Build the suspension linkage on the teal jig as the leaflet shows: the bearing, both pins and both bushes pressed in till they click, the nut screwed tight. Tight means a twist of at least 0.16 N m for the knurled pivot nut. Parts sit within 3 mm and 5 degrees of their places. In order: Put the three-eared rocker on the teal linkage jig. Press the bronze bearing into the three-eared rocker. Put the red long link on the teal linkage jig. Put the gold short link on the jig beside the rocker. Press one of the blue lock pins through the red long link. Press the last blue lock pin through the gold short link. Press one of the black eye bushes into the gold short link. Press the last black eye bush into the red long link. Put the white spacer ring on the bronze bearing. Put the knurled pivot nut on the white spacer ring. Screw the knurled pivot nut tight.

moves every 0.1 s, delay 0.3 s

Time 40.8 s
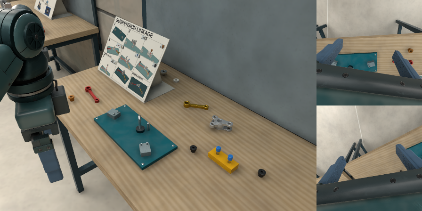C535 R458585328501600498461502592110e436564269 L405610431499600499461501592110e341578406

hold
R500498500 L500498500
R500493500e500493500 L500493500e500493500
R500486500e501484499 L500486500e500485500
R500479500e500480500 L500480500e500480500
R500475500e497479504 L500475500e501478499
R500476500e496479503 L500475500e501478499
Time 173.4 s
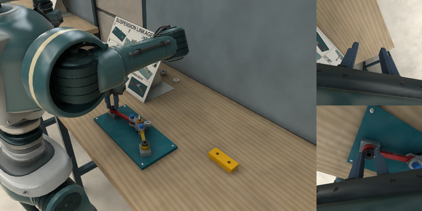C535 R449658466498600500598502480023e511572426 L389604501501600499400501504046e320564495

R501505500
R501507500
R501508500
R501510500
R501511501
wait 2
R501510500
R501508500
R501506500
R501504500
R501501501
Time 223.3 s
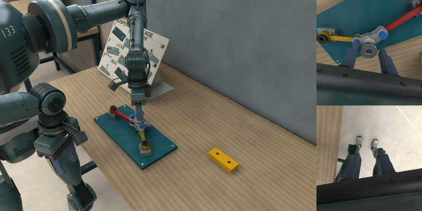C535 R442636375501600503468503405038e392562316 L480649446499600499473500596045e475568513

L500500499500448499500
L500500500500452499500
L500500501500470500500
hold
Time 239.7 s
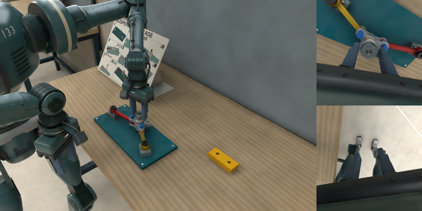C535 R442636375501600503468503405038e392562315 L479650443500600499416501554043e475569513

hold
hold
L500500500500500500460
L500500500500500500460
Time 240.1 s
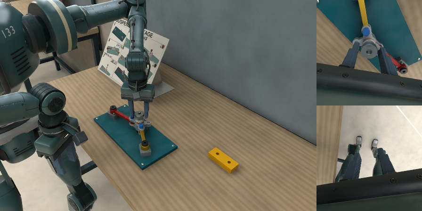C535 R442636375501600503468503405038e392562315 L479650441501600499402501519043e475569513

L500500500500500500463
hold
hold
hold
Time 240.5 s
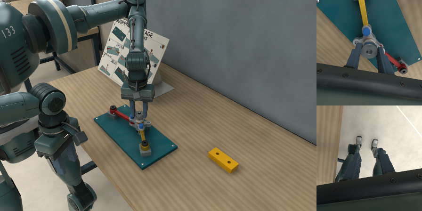C535 R442636375501600503468503405038e392562315 L479650441501600499402501519033e475569513

L499501500500504500500
L499501500500523500500
L499501500500544500500
L500501501500552500500
L500501501500554500500
L500501501500554500500
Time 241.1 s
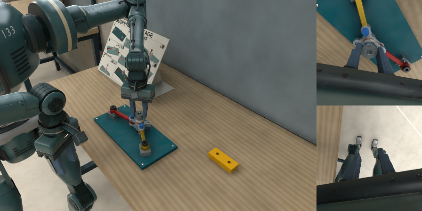C535 R442636375501600503468503405038e392562315 L479650442500600499406501533033e475569513

L499501501500554500500
L499501501500553500500
L499501501500553500500
L499501501500554500500
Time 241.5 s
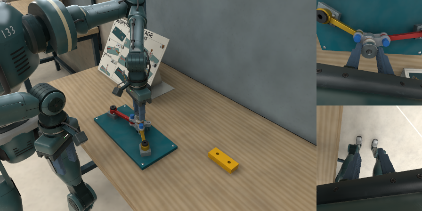C535 R442636375501600503468503405038e392562315 L480650446499600499469501595032e475568513

L499501501500554500500
L500500501500553500500
L500500501500553500500
L500500500500553500500
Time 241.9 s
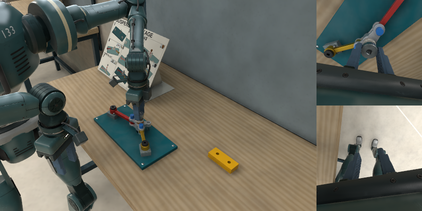C535 R442636375501600503468503405038e392562315 L483650447499600500549501587032e475568513

L500500500500554500500
L500500500500554500500
L500500501500553500500
L500500501500554500500
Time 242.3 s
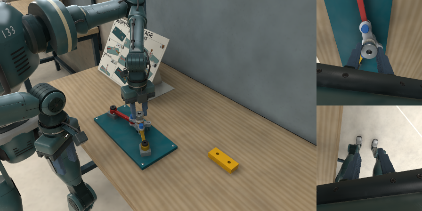C535 R442636375501600503468503405038e392562316 L487650446499600501597501524032e475568513

L499500501500554500500
L499500500500553500500
L499500500500553500500
L499500500500554500500
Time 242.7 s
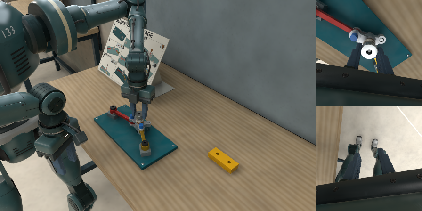C535 R442636375501600503468503405038e392562315 L488650442500600501583501445032e475568513

L499500500500554500500
L499500501500553500500
L499500501500553500500
L499500501500554500500
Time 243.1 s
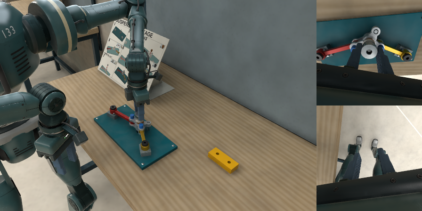C535 R442636375501600503468503405038e392562315 L486650439501600501516501401032e476568513

L499500501500554500500
L499500501500553500500
L499500501500549500500
L499500501500531500500
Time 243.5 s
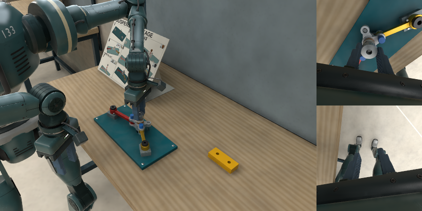C535 R442636375501600503468503405038e392562315 L483650438501600500447501415032e476568512

L499500501500511500500
hold
hold
L499500501500499500514
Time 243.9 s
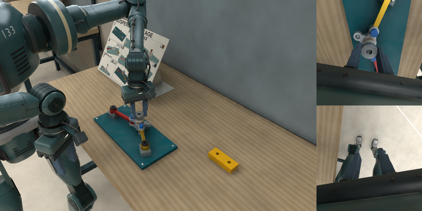C535 R442636375501600503468503405038e392562315 L480650439501600499406501467032e476568512

L499500501500499500511
hold
hold
L500500499500496500500
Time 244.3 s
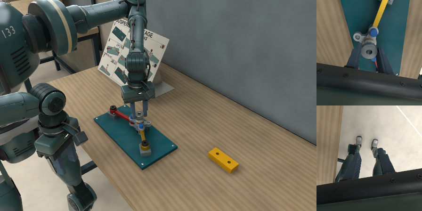C535 R442636375501600503468503405038e392562316 L480650439501600500405501468036e476568513

L500499499500477500500
L500499500500457500500
L501500500500449500500
L501500500500447500500
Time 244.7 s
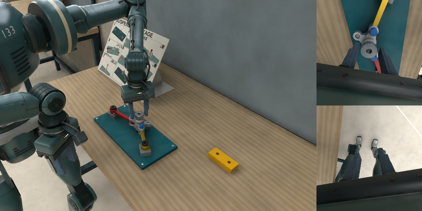C535 R442636375501600503468503405038e392562316 L480650439501600500408501460043e476568512

L500500500500446500500
L500500501500446500500
L500500501500447500500
L500500500500447500500
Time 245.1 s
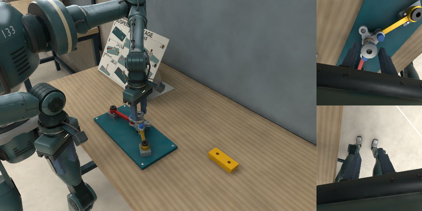C535 R442636375501600503468503405038e392562315 L483650438501600500453501412043e476568513

L500500500500447500500
L499501500500447500500
L499500499500446500500
L500500499500446500500
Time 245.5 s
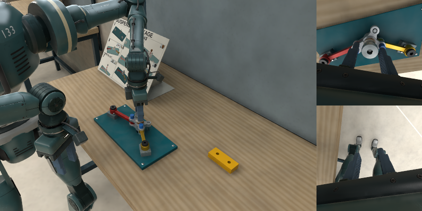C535 R442636375501600503468503405038e392562315 L487650440500600501543501410043e475567513

L500500500500447500500
L500500500500447500500
L500500500500447500500
L500500500500447500500
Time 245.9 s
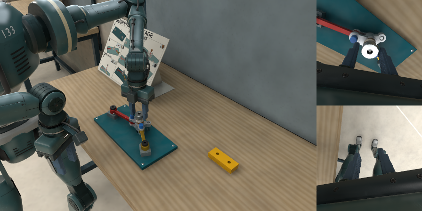C535 R442636375501600503468503405038e392562315 L488650443500600501595501470043e475568513

L500500500500447500500
L500500500500446500500
L500500500500446500500
L500500500500446500500
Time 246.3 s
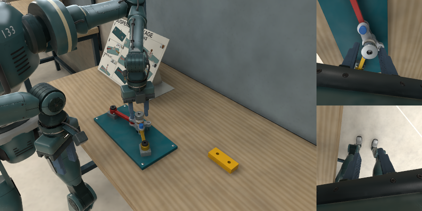C535 R442636375501600503468503405038e392562315 L486650446499600501592501540043e475568513

L500500500500447500500
L500500500500447500500
L500500500500447500500
L500500501500446500500
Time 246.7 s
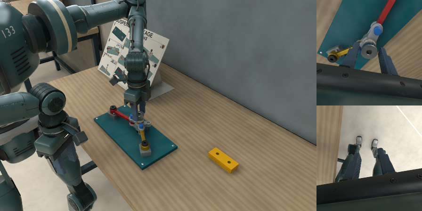C535 R442636375501600503468503405038e392562315 L482650447499600500523501597043e476569513

L500500501500446500500
L500500500500447500500
L500500500500447500500
L500500500500450500500
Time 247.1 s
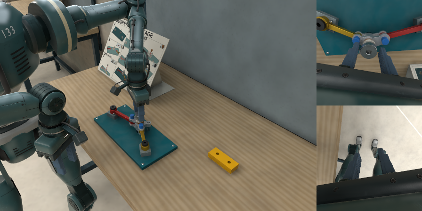C535 R442636375501600503468503405038e392562315 L479650445500600499444500583043e476569513

L500500499500469500500
hold
hold
hold
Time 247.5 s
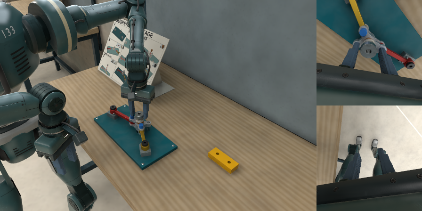C535 R442636375501600503468503405038e392562315 L479650441500600499403500523043e476569513

L500500500500500499460
L500500500500500499460
L500500501500500500460
L499500501500500501466
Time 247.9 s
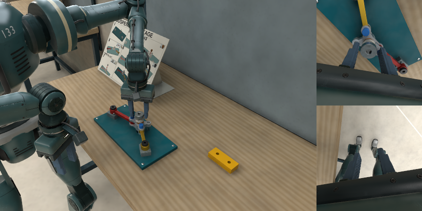C535 R442636375501600503468503405038e392562315 L479650441500600499402501519043e476569513

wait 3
L499501501
L499501501500513501500
L499501501500534501500
L499501501500549501500
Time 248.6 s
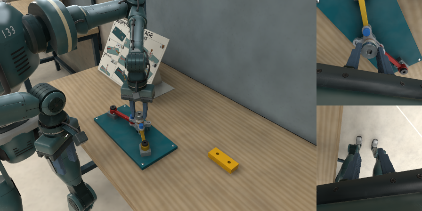C535 R442636375501600503468503405038e392562315 L479650441501600499402501519033e476569513

L499501501500553500500
L499501501501554500500
L499501501501554500500
L500501501500554501500
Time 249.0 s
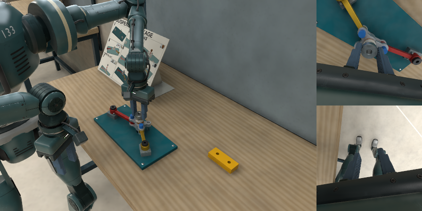C535 R442636375501600503468503405038e392562315 L479650443500600498426501567033e475568513

L500500501501553501500
L500500501501553500500
L500500501500554500500
L500500501500553500500
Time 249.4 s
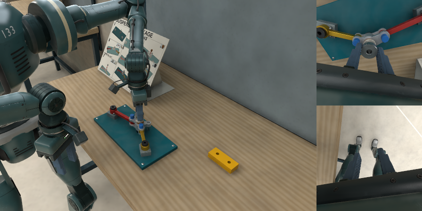C535 R442636375501600503468503405038e392562316 L481650446499600499499501600033e476568513

L500500501501553500500
L500500501500554500500
L500500500500554500500
L500500500500554500500
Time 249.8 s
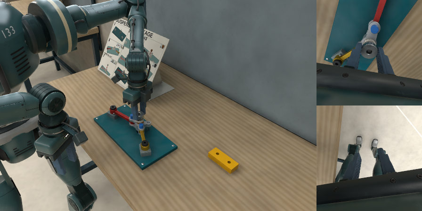C535 R442636375501600503468503405038e392562315 L485650447498600500573501569033e476568513

L500500500500556500500
L499500500500556500500
L499500500500555500500
L499500500500555500500
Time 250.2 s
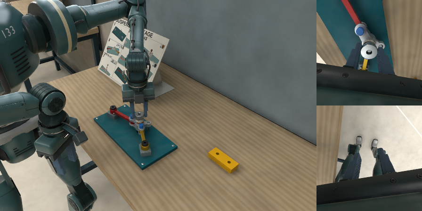C535 R442636375501600502468503405038e392562316 L488650445499600501600501495034e476568513

L499500500500556501500
L499500499500555501500
L498500500500555500500
L499500500500555500500
